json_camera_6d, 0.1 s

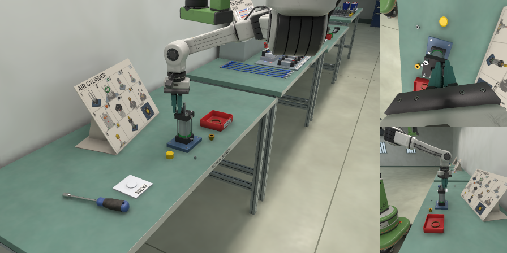R -51 -69 1297, -1 89 45, -100 -4 7, 9. Base. Camera 684, 1 -89 -45
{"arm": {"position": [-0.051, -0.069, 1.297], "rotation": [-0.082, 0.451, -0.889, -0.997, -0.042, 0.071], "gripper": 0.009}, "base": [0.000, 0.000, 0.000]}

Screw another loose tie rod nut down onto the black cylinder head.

{"arm": {"position": [-0.051, -0.068, 1.297], "rotation": [-0.540, 0.378, -0.752, -0.841, -0.247, 0.480], "gripper": 0.000}, "base": [0.000, 0.000, 0.000]}
